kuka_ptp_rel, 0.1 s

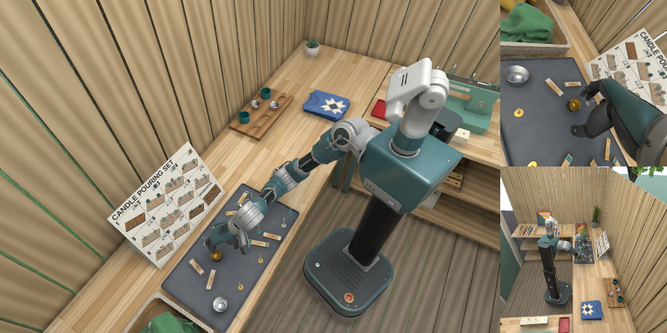R joints 24 26 -15 109 4 -101 49, 553 -248 123, -1 1 -100, 82 -58 -1, 65, tips 15 7 125, 24 87 126, 6 87 126, -10 40 66, -21 39 59. Torso joints 697. Base. Camera 707 204 1187, -34 -51 -79, -78 62 -6

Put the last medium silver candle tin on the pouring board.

PTP_REL {A1 2.89, A2 -2.20, A3 -2.19, A4 -3.54, A5 -1.30, A6 0.67, A7 -0.14}
GRIP(65.3)
